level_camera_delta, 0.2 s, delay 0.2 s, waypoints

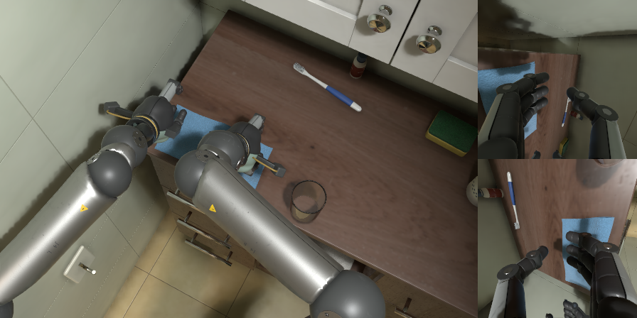R 29 1032 454, 25 85 46, -39 53 -76, 28, tips 0 -24 145, 23 22 147, 0 22 146, -23 22 147. L -131 1023 542, 26 64 72, 30 -77 57, 28, tips 0 24 145, 23 -22 147, 0 -22 146, -23 -22 146. Camera 1142, 0 93 37, 100 0 0

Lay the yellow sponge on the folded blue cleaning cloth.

R520485502510508502522t500488500i500512500m500513500r500512500 L494479492t500501500i500500500m500499500r500500500
